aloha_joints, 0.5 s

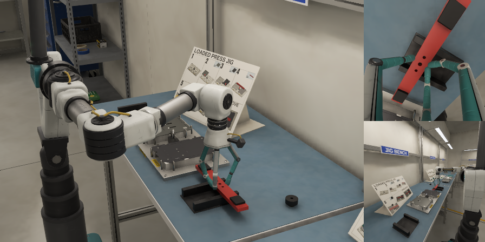R joints 91 91 -85 121 90 -91 -150, 431 -504 893, 0 0 -100, -100 0 0, 26, tips 0 -30 199, 6 12 195, -5 12 195. Torso joints 291. Base. Camera -158 -1678 1693, 34 85 -40, 92 -39 -3
[1.592, 1.589, -1.482, 2.105, 1.577, -1.591, -2.623, 0.15, 0.000, -0.030, 0.199, 0.006, 0.012, 0.195, -0.005, 0.012, 0.195, 0.291, 0.000, 0.000, 0.000]

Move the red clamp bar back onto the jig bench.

[1.586, 1.589, -1.484, 2.103, 1.572, -1.581, -2.625, 0.06, 0.000, -0.004, 0.192, -0.003, -0.003, 0.189, 0.005, -0.003, 0.188, 0.291, 0.000, 0.000, 0.000]
